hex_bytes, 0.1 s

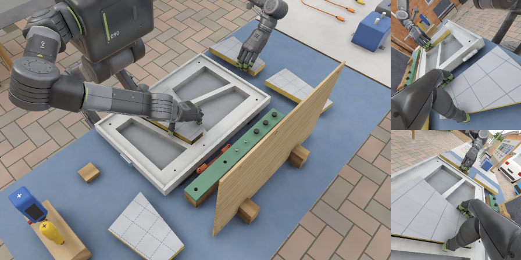R -43 839 657, -7 99 7, 73 0 68, 82, tips 15 -4 125, 20 94 126, 4 92 125, -12 89 121, -27 88 110. L 214 863 1004, 0 100 0, 70 0 71, 86, tips 16 5 125, 21 -96 125, 4 -95 125, -13 -95 122, -28 -91 108. Base. Camera 904, 0 80 60, 100 0 0

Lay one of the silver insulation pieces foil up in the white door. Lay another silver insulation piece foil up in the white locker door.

8058068027FD7B27FF4DA800800800800800800800800800800800800800800800800800800800800800427800800800800800800800800800800800800800800800800800800
